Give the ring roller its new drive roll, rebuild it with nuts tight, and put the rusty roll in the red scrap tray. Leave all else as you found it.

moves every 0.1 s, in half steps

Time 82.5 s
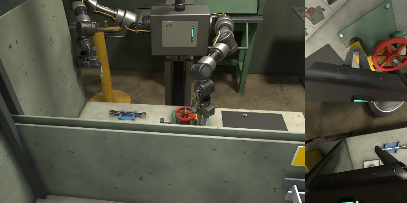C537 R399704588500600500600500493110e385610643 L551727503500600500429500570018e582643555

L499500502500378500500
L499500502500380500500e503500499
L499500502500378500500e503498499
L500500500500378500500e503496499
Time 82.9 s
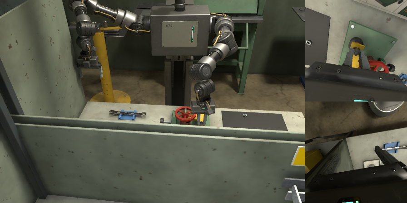C537 R399704588500600500600500493110e385610643 L551727503500600500400500491018e582643555

L502500501500378500500e503502499
L502500501500378500500e503502499
L502500501500378500500e500502500
L502502501500378500500e500502500
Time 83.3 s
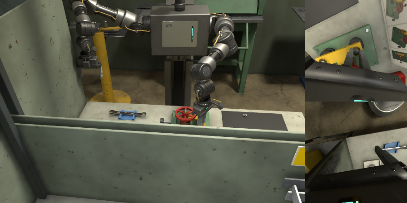C537 R399704588500600500600500493110e385610643 L551727503500600500442500419018e582643555

L500502500500376500500e500500500
L500502500500378500500e500500500
L500500500500378500500e500498500
L502502501500376500500e500502500
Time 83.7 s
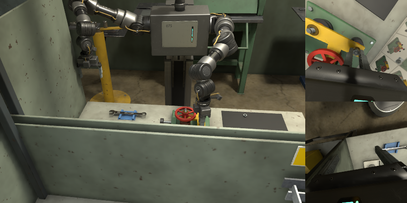C537 R399704588500600500600500493110e385610643 L551727503500600500524500403018e582643555

L502502501500376500500e500504500
L502502501500378500500e500502500
L502500501500378500500e500500500
L502500501500378500500e500500500
